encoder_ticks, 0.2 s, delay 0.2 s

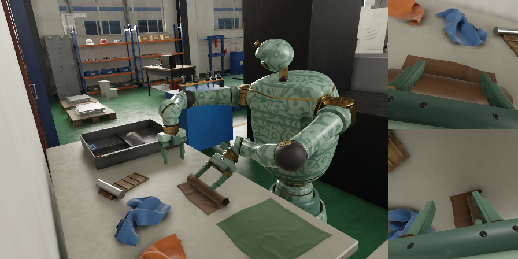R joints 106 30 -88 82 -127 114 105, 590 -160 110, 0 0 -100, -100 0 0, 68. L joints 93 12 -107 115 54 -121 -30, 544 0 58, 89 -1 -45, -1 -100 0, 100. Torso joints 214. Base. Camera 1013 736 570, -48 -81 -32, -85 53 -7
3251,2384,1049,2982,606,3349,3243,68,3108,2182,832,3351,2658,671,1709,100,214,0,0,2048

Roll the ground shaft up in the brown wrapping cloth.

3251,2384,1050,2982,606,3348,3244,68,3101,2179,824,3342,2645,678,1709,100,214,0,0,2048
